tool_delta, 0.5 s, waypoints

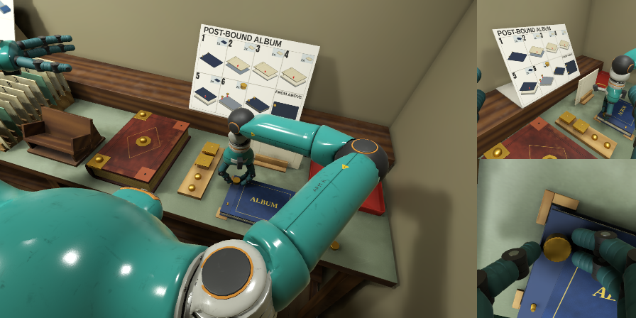R 40 633 514, 1 100 0, 100 -1 8, 27, tips 0 -23 145, 12 22 146, -12 22 147. L -395 292 597, 92 7 39, 39 -3 -92, 126, tips 0 75 145, 12 -74 147, -12 -74 147. Base. Camera 676, 5 72 69, 100 -7 0

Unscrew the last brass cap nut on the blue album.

R501500500500500627501t500500500i500500500m500499500 L500500500 B500500500
